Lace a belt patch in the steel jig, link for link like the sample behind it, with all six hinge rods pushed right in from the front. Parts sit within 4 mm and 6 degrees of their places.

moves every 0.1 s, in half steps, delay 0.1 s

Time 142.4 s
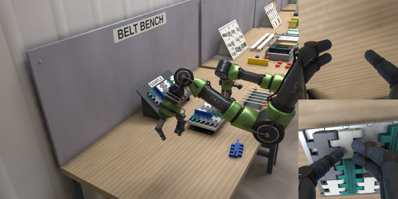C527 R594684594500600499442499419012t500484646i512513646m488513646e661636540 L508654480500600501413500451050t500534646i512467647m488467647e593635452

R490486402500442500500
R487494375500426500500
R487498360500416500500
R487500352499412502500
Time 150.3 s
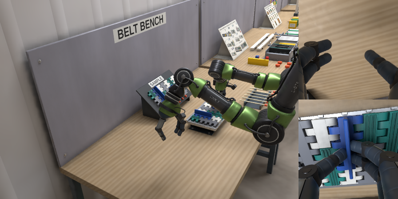C527 R584682588499600499441499419001t500492645i512509646m488509646e654634541 L508654480500600501413500451050t500534646i512467647m488467647e593635452

Rt500504499i500496499m500496499
Rt500499500i500501500m500501500
R502500499t500498500i500502500m500502500
Rt500497500i500503500m500503500
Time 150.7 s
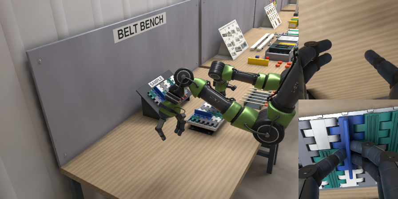C527 R584683589499600499441499419004t500490646i512511647m488511647e654634541 L508654480500600501413500451050t500534646i512467647m488467647e593635452

Rt500496500i500504500m500504500
Rt500495500i500504500m500504500
Ri500502500m500502500
hold
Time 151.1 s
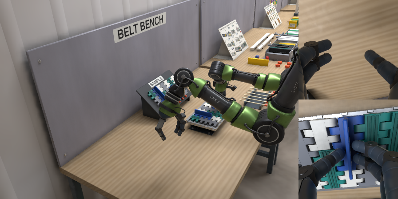C527 R585683588499600499441499419012t500485646i512515647m488515647e654634541 L508654480500600501413500451050t500534646i512467647m488467647e593635452

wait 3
R502492501
R502482501
R502464501
R506448500
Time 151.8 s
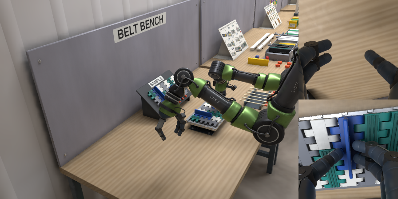C527 R585682589499600499441499419014t500484646i512515647m488515647e654634541 L508654480500600501413500451050t500534646i512467647m488467647e593635452

R519444505
R538450512t500499500i500501500m500501500
R571468523
R601482533500498500500
